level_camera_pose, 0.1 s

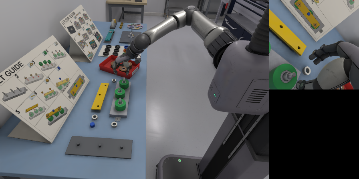R -55 492 723, 0 100 0, -98 0 19, 45, tips 12 10 105, 20 68 106, 5 69 106, -8 34 55. Base. Camera 1396, 2 64 77, 100 -3 0
R486623431500600500402500519045t500500500i500500500m500500500r500500500 B500500500

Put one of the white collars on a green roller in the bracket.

R478628440500600500402500521044t500500499i500500499m500498500
